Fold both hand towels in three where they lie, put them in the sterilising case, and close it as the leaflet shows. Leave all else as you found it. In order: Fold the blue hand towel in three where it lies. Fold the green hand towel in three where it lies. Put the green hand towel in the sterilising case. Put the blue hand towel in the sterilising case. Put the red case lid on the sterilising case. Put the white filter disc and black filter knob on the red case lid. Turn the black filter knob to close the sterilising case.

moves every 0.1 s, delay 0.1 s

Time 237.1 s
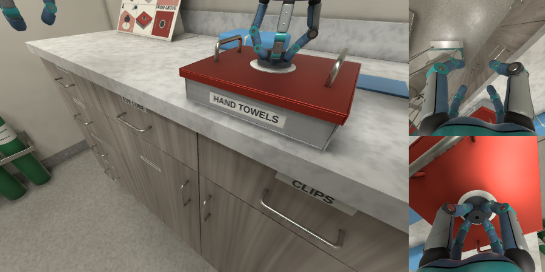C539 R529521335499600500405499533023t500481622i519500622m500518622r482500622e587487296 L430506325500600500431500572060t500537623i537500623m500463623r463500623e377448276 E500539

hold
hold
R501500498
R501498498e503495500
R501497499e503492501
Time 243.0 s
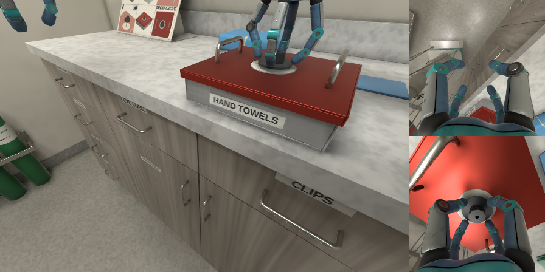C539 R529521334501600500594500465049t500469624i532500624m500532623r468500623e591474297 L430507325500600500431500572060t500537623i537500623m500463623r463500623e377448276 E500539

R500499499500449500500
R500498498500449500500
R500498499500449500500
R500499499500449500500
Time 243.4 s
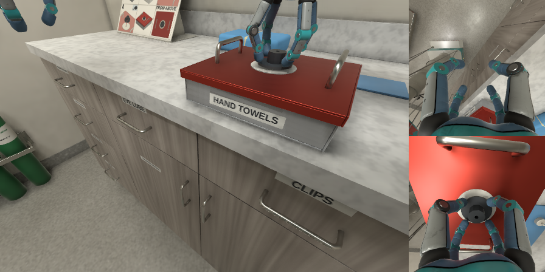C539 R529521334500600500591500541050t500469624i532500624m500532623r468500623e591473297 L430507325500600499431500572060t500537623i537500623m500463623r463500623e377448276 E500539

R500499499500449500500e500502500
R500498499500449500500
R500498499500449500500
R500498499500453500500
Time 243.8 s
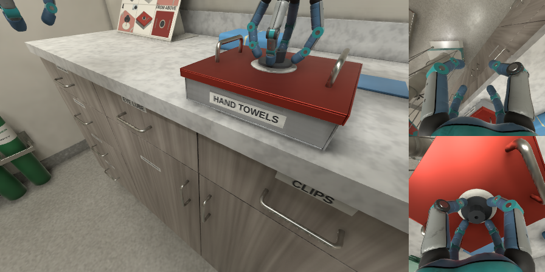C539 R529520334500600500537500593050t500469624i532500624m500532623r468500623e591472297 L430506325500600499431500572060t500537623i537500623m500463623r463500623e377448276 E500539

R500499499500470500500
hold
hold
hold
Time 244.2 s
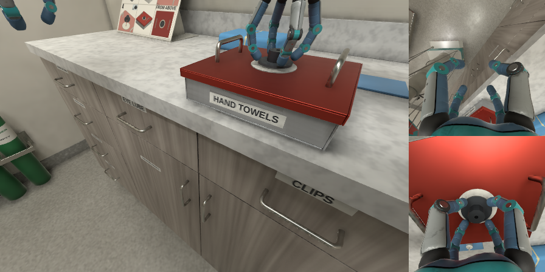C539 R529520334500600500502500600049t500469624i532500624m500532623r468500623e591472297 L430506325500600499431500572060t500537623i537500623m500463623r463500623e377448276 E500539

Rt500505500i494500500m500495500r505500500
R500499499t500506500
Rt500506500i493500500m500495500r506500500
R500500499t500506500i493500500m500494500r506500500
Rt500506500i493500499m500495500r506500500
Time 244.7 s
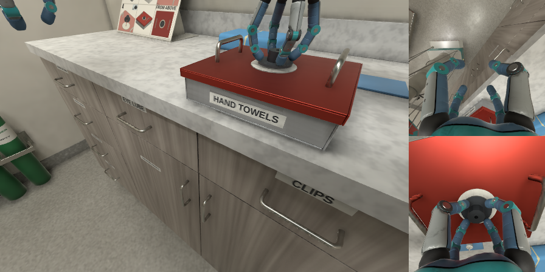C539 R529520334500600500502500600039t500475624i527500624m500527623r473500623e591472297 L430506325500600500431500572060t500537623i537500623m500463623r463500623e377448276 E500539

Rt500506500i493500499m500494500r506500500
Rt500506500i493500499m500494500r506500500
Rt500501500i494500500m500494500r506500500
Rt500500499i495500500m500494500r504500500
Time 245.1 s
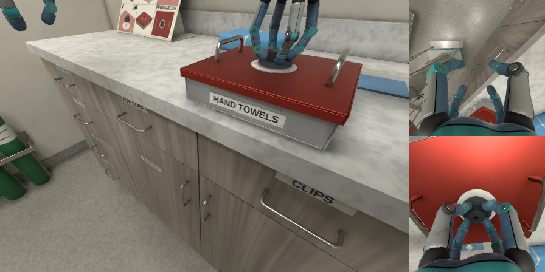C539 R529521334500600500502500600027t500480624i520500624m500520624r479500624e591472297 L430507325500600500431500572060t500537623i537500623m500463623r463500623e377448276 E500539

Rt500504499i498500499m500498499r503500499
Rt500510496i490500495m500490495r511500495
R500501499t500516493i482500490m500482490r519500490
Rt500519491i477500487m500477487r524500487
Rt500518491
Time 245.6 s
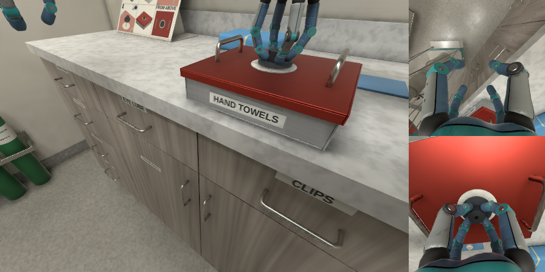C539 R529521334500600500502500600023t500482623i518500623m500518623r481500623e591472297 L430507325500600500431500572060t500537623i537500623m500463623r463500623e377448276 E500539

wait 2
R500500500501517500500
R500500500501535500500
R500500500500541500500
R500500500500542500500
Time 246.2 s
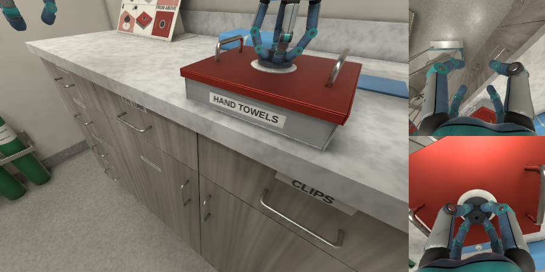C539 R529521334500600500541500591023t500482623i518500623m500518623r481500623e591472297 L430506325500600500431500572060t500537623i537500623m500463623r463500623e377448276 E500539

R500500499501542500500
R500500499501542500500
R500500499500542500500
R500500499500542500500
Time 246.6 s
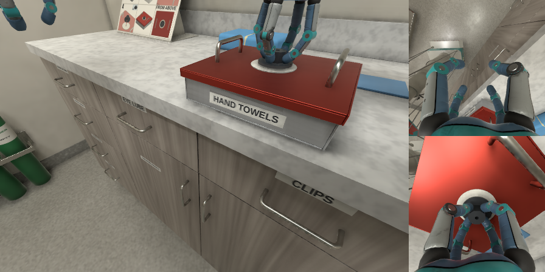C539 R529521334500600500587500549023t500482623i518500623m500519623r481500623e591473297 L430506325500600500431500572060t500537623i537500623m500463623r463500623e377448276 E500539

R500500499500542500500
R500500499501542500500
R500500499500542499500
R500500499500542500500e498506500
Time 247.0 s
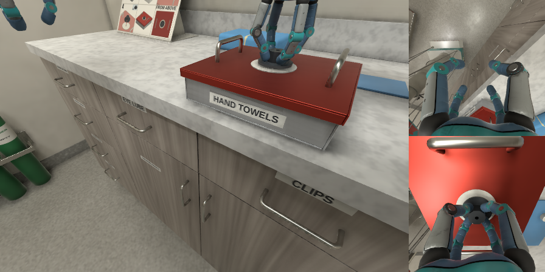C539 R529521334500600501600500497023t500482623i518500623m500518623r481500623e591474297 L430506325500600500431500572060t500537623i537500623m500463623r463500623e377448276 E500539

R500500499500542500500e499507500
R500500499500542500500
R500500499500542499500
R500500499500539499500
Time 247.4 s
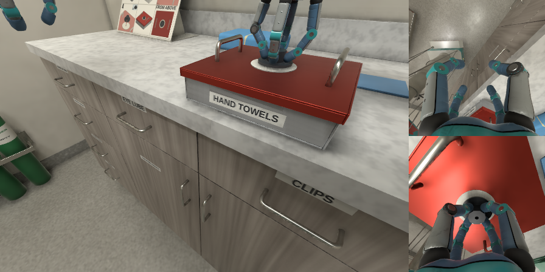C539 R529520335500600500579500439023t500482623i518500623m500519623r481500623e591475297 L430506325500600500431500572060t500537623i537500623m500463623r463500623e377448276 E500539

R500500499500525500500
hold
hold
hold
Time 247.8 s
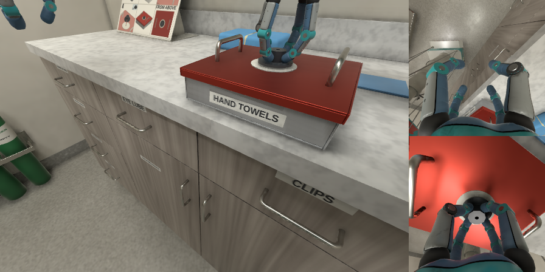C539 R529521335500600500558500418023t500482623i518500623m500519623r481500623e591475297 L430506325500600500431500572060t500537623i537500623m500463623r463500623e377448276 E500539

R500500499500519500500
R500500499500538500500
R500500499500544500500
R499500499500545500500
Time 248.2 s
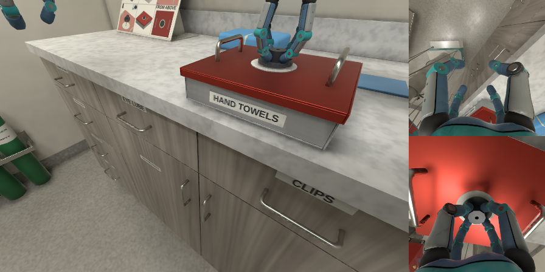C539 R529521335500600500517500402023t500482623i518500623m500518623r481500623e591476297 L430506325500600500431500572060t500537623i537500623m500463623r463500623e377448276 E500539

R499500499500545500500
R499500499500545500500
R499500500500545500500
R499500500500545500500e497508499
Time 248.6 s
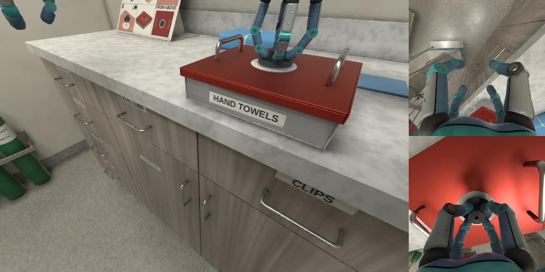C539 R529521335500600500459500409023t500482623i518500623m500518623r481500623e590477297 L430506325500600500431500572060t500537623i537500623m500463623r463500623e377448276 E500539

R500500499500545500500
R500500499500545501500
R500500499500544500500
R500500500499541500500
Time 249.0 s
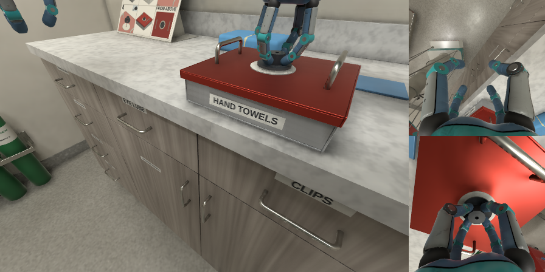C539 R529522335500600500411500454023t500482623i518500623m500518623r481500623e590481296 L430507325500600500431500572060t500537623i537500623m500463623r463500623e377448276 E500539

R500500500499527500500
hold
hold
hold
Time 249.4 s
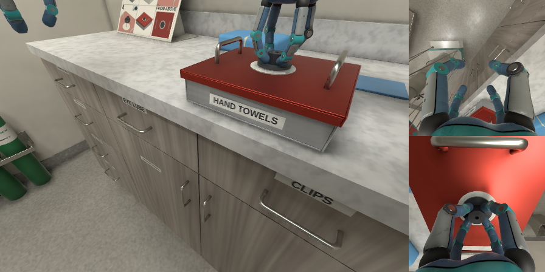C539 R529522335500600499401500483023t500482623i518500623m500519623r481500623e589481296 L430507325500600500431500572060t500537623i537500623m500463623r463500623e377448276 E500539

R500498499t500508497i488500495m501488495r512500495
R500497499t500501500i499500500m500499500r501500500
Rt500499500i501500500m500501500r499500500
Rt500497500i503500500m500503500r498500500
Rt500497499i503500499m500503499r497500499
Rt500492499i508500499m500508499r492500499
Ri508500500m500507500
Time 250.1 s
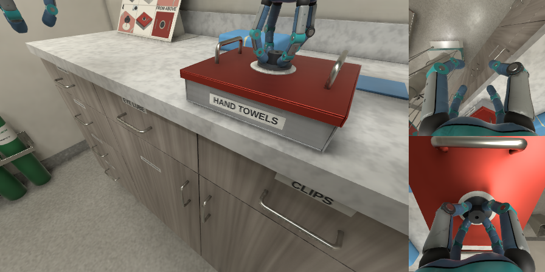C539 R529521334500600499401500483032t500477623i522500623m500523623r477500623e589481296 L430507325500600500431500572060t500537623i537500623m500463623r463500623e377448276 E500539

Rr494500500
hold
hold
Rm500501500
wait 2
R500498499501479500500
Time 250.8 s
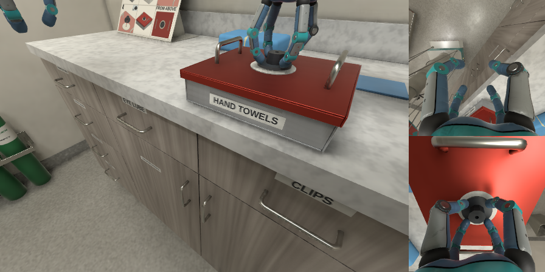C539 R529521334500600499401500483043t500472623i529500623m500528623r472500623e589481296 L430507325500600499431500572060t500537623i537500623m500463623r463500623e377448276 E500539

R500498499501457500500
R500498499500450500500
R500499499499449500500
R500499500500449500500
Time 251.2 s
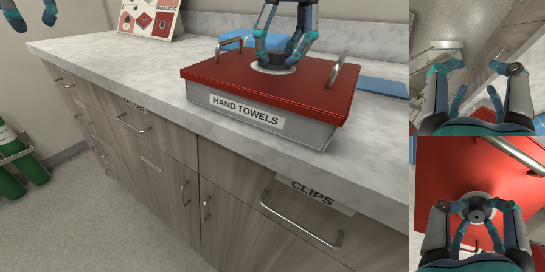C539 R529521334500600500428500430043t500472623i529500623m500529623r472500623e590479296 L430507325500600500431500572060t500537623i537500623m500463623r463500623e377448276 E500539

R500498499500449500500
R500497499500449500500
R500498499500449500500
R500498499500449500500
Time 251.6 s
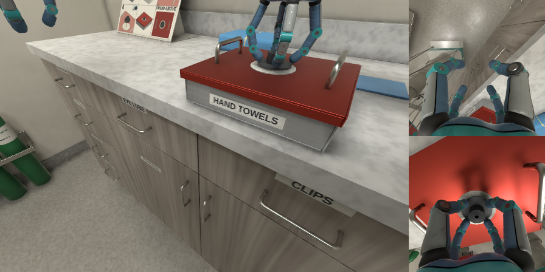C539 R529521335501600500497500400043t500472623i529500623m500529623r472500623e590477297 L430507325500600499431500572060t500537623i537500623m500463623r463500623e377448276 E500539

R500498499500449500500
R500498499500449500500
R500499499500449500500
R501499499500449500500
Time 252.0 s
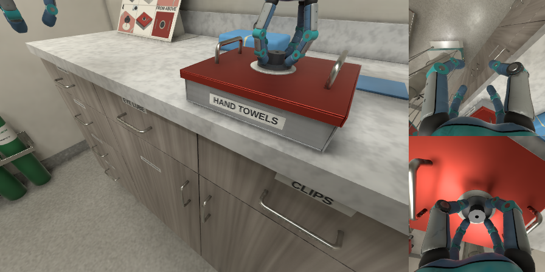C539 R529521334501600500568499427043t500472623i529500623m500529623r472500623e590475297 L430507325500600499431500572060t500537623i537500623m500463623r463500623e377448276 E500539

R501498499500449500500e501501500
R500498499500449500500
R499498499500449500500
R500497499500449500500
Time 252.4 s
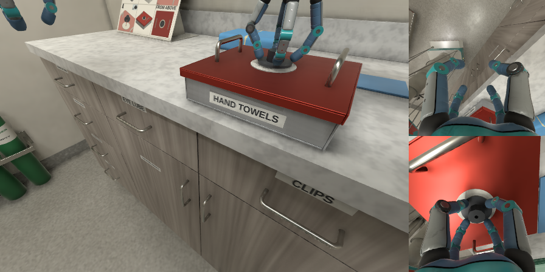C539 R529520334501600501600499495043t500472623i529500623m500529623r472500623e590474297 L430506325500600499431500572060t500537623i537500623m500463623r463500623e377448276 E500539

R500498499500449500500
R500499499500449500500
R500499499500449500500
R500498499500449500500
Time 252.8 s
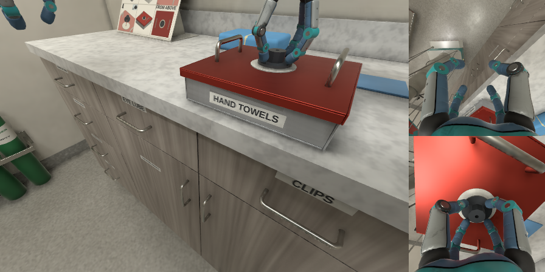C539 R529520334500600501575499566043t500472623i529500623m500529623r472500623e591473297 L430506325500600500431500572060t500537623i537500623m500463623r463500623e377448276 E500539

R500498499500449500500
R500499499500449500500
R500499499500449500500
R500498499500449500500
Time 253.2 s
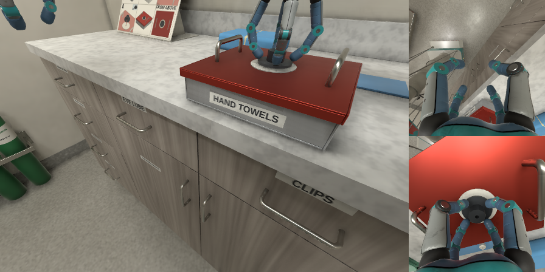C539 R529520334500600501507499600043t500472623i529500623m500529623r472500623e591472297 L430506325500600500431500572060t500537623i537500623m500463623r463500623e377448276 E500539

R500497499500453500500
R500498499500470500500
hold
hold
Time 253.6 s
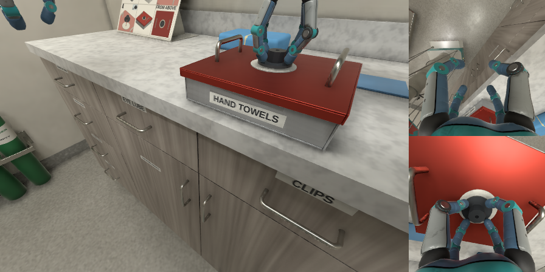C539 R529520334499600500454499589043t500472623i529500623m500529623r472500623e591471297 L430506325500600500431500572060t500537623i537500623m500463623r463500623e377448276 E500539

hold
Rt500504500i496500500m500496500r503500500
Ri495500500m500495500r504500500
Rt500504500
Rt500504500i495500500m500495500r504500500
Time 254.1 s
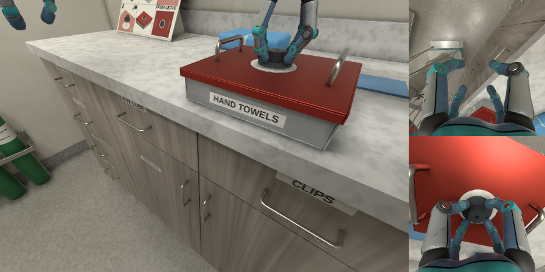C539 R529520334499600500454499589037t500475623i526500623m500525623r474500623e591471297 L430506325500600500431500572060t500537623i537500623m500463623r463500623e377448276 E500539

Rt500504500i495500500m500495500r504500500
Rt500504500i495500500m500495500r504500500
Rt500504500i495500500m500495500r504500500
Rt500504500i495500500m500495500r504500500
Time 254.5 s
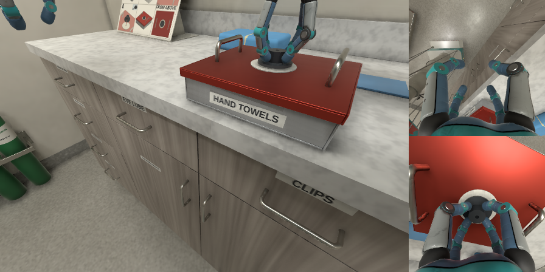C539 R529520334499600500454499589028t500479623i521500623m500521623r478500623e591471297 L430506325500600499431500572060t500537623i537500623m500463623r463500623e377448276 E500539

Rt500499500i500500499m500500499r504500500
Rt500501500i498500499m500498499r501500500
Rt500507497i490500495m500489495r508500496
Rt500513495i481500492m500481492r516500492
hold
R500498499500503500500t500511495i483500492m500483492
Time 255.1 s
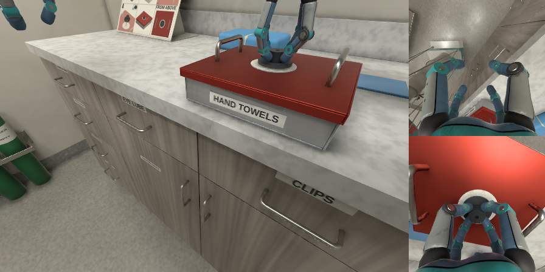C539 R529520334499600500454500589024t500481623i518500623m500519623r481500622e591471297 L430506325500600499431500572060t500537623i537500623m500463623r463500623e377448276 E500539

R500498499500520500500
R500498499500538500500
R500498499500546500500
R500498499500547500500
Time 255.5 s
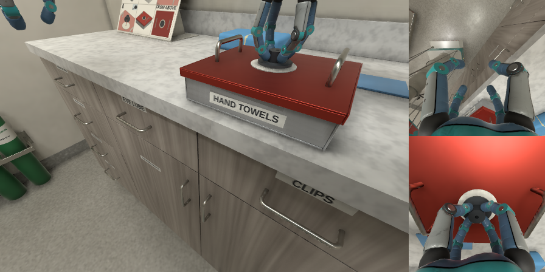C539 R529520334499600500499500600024t500481623i518500623m500519623r481500622e591471297 L430506325500600499431500572060t500537623i537500623m500463623r463500623e377448276 E500539

R500498499501547500500
R500498499501547500500
R500498499500547500500e499505500
R500498499500548500500
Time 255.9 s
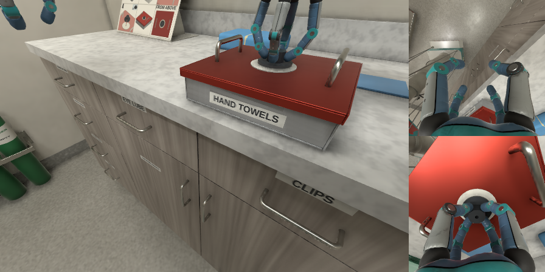C539 R529520334500600501565499576024t500481623i518500623m500519623r481500622e591473297 L430506325500600500431500572060t500537623i537500623m500463623r463500623e377448276 E500539

R500498499500548500500
R500498499500547500500
R500498499500547500500
R500498499500548500500
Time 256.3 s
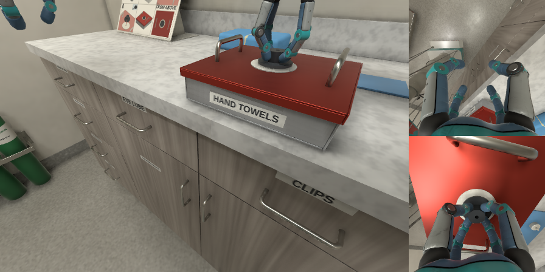C539 R529520334501600501599499515024t500481623i518500623m500519623r481500622e591473297 L430506325500600500431500572060t500537623i537500623m500463623r463500623e377448276 E500539

R500498499501548500500
R500498499501547500500
R500498499500547500500
R500498499500547500500
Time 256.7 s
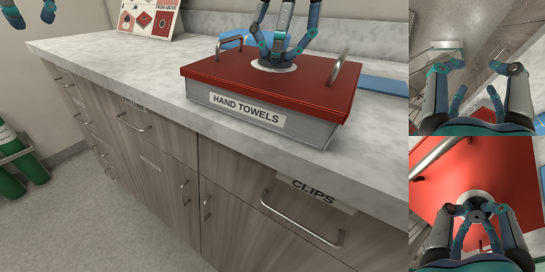C539 R529520334501600500584499446024t500481623i518500623m500519623r481500622e590474297 L430506325500600500431500572060t500537623i537500623m500463623r463500623e377448276 E500539

R500498499500548500500
R500498499500548500500e499506499
R500498499500547500500
R500498499501547500500
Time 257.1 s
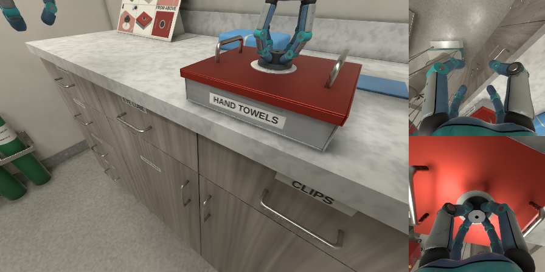C539 R529521335501600500528499404024t500481623i518500623m500519623r481500622e590477296 L430507325500600500431500572060t500537623i537500623m500463623r463500623e377448276 E500539

R500498499501548500500m499483491r514500494
R500498499500548500500
R500498499500547500500
R500498499500547500500
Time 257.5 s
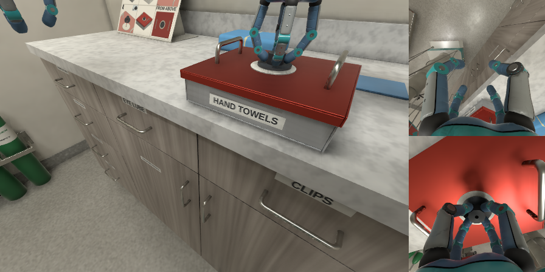C539 R529521335501600500457500410024t500481623i518500623m500519623r481500623e590478296 L430507325500600499431500572060t500537623i537500623m500463623r463500623e377448276 E500539

R500498499500547501500
R500498499500548500500
R499498499500548500500e500496501
R499498499501544500500e501494501
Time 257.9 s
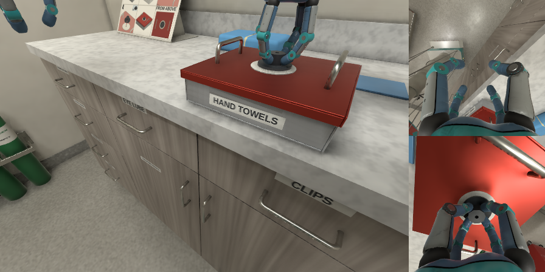C539 R529521335500600499405500468024t500481623i518500623m500518623r481500623e590478297 L430507325500600499431500572060t500537623i537500623m500463623r463500623e377448276 E500539

R500498499501527500500
R500498499500510500500m499483492
Rm499483492
Rm499483492
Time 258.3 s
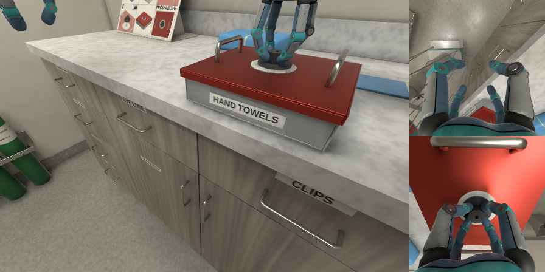C539 R529521335500600500401500484024t500481623i519500623m500519623r481500623e590477297 L430507325500600500431500572060t500537623i537500623m500463623r463500623e377448276 E500539

Rt500509496i487500494m499487494r510500496
Rt500503499i495500498m500495498r504500499
Rt500499500i501500500m500501500r499500500
Rt500498500i502500500m500502500r498500500
Rt500497500i503500500m500503500r497500500
Rt500496500i504500500m500504500r496500500
Rt500492500i508500500m500508500r492500500
Rt500494500r494500500
hold
